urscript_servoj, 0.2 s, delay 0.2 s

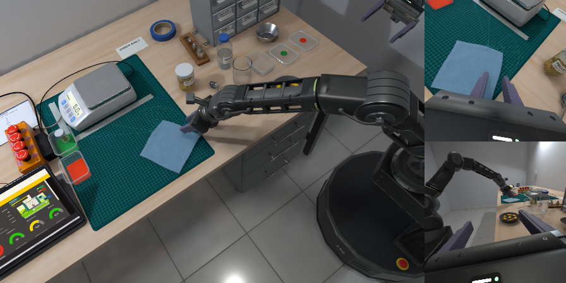R joints 44 28 35 107 48 76 47, 467 -66 916, -5 99 -10, 99 7 13, 110. L joints 25 27 -16 78 -4 25 172, 605 640 810, 54 33 -78, 52 -85 0, 34. Torso joints 365. Camera 84 824 1622, 44 -23 -87, -57 -82 -7
servoj([0.7686, 0.4921, 0.6192, 1.8740, 0.8335, 1.3193, 0.8198]) # right
rq_move(0) # right
servoj([0.4405, 0.4636, -0.2777, 1.3561, -0.0644, 0.4408, 2.9976]) # left
rq_move(177) # left
set_torso([0.365])

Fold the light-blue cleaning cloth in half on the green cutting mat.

servoj([0.7688, 0.4937, 0.6191, 1.8741, 0.8326, 1.3202, 0.8184]) # right
servoj([0.4061, 0.6234, -0.3665, 1.1931, 0.0534, 0.4732, 2.9674]) # left
